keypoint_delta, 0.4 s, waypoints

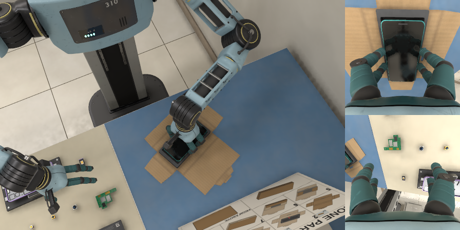R -323 947 211, 24 97 10, -90 26 -36, 112, tips 19 -66 131, 19 66 131, -19 66 131, -19 -66 131. L 6 1039 377, -1 100 0, -74 -1 67, 65, tips 19 40 131, 19 -41 131, -19 -41 131, -19 40 131. Base. Camera 1868, -3 91 41, 100 3 0

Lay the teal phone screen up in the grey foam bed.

R500500500t500500500i500500500m500500500r500500500 L500500500495500505506500495t500505500i500495500m500495500r500505500 B500500500
